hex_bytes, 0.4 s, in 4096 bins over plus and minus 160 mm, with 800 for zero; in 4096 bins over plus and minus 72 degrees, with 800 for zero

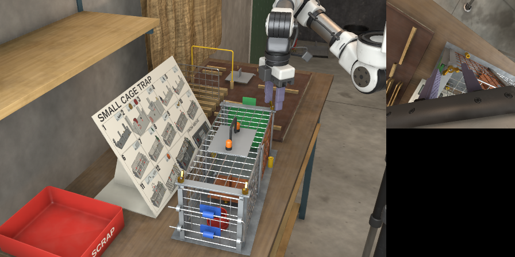R 217 550 1068, 0 100 0, 38 0 -92, 43. Base. Camera 732, -1 51 86, 100 2 0

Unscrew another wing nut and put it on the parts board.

806801803800800805F9A800800800
